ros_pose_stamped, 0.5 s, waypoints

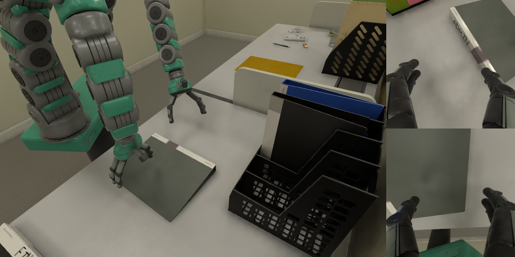R 368 -378 79, -9 9 -99, -55 -84 -2, 123, tips 0 -71 146, 12 69 147, -12 70 147. L 514 -116 100, 27 -50 -82, -88 -47 0, 120, tips 0 69 146, 12 -68 147, -12 -68 147. Camera 644 -844 645, -12 76 -64, 99 10 -6
right_pose: {position: {x: 0.3682, y: -0.3784, z: 0.0788}, orientation: {x: -0.957, y: 0.284, z: 0.058, w: 0.029}}
right_gripper: {position: 0.1229}
right_thumb: {thumb_x: 0.0000, thumb_y: -0.0706, thumb_z: 0.1456}
right_index: {index_x: 0.0115, index_y: 0.0692, index_z: 0.1467}
right_middle: {middle_x: -0.0115, middle_y: 0.0697, middle_z: 0.1469}
left_pose: {position: {x: 0.5144, y: -0.1159, z: 0.1003}, orientation: {x: 0.817, y: -0.493, z: 0.257, w: 0.153}}
left_gripper: {position: 0.1196}
left_thumb: {thumb_x: 0.0000, thumb_y: 0.0689, thumb_z: 0.1455}
left_index: {index_x: 0.0115, index_y: -0.0679, index_z: 0.1466}
left_middle: {middle_x: -0.0115, middle_y: -0.0678, middle_z: 0.1467}

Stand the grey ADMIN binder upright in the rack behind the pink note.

right_pose: {position: {x: 0.2794, y: -0.4468, z: 0.0773}, orientation: {x: -0.955, y: 0.280, z: 0.094, w: -0.015}}
right_gripper: {position: 0.1246}
right_thumb: {thumb_x: 0.0000, thumb_y: -0.0712, thumb_z: 0.1457}
right_index: {index_x: 0.0115, index_y: 0.0699, index_z: 0.1467}
right_middle: {middle_x: -0.0115, middle_y: 0.0696, middle_z: 0.1470}
left_pose: {position: {x: 0.5121, y: -0.1211, z: 0.0777}, orientation: {x: 0.816, y: -0.496, z: 0.256, w: 0.153}}
left_gripper: {position: 0.1198}
left_thumb: {thumb_x: 0.0000, thumb_y: 0.0681, thumb_z: 0.1460}
left_index: {index_x: 0.0115, index_y: -0.0676, index_z: 0.1467}
left_middle: {middle_x: -0.0115, middle_y: -0.0676, middle_z: 0.1467}
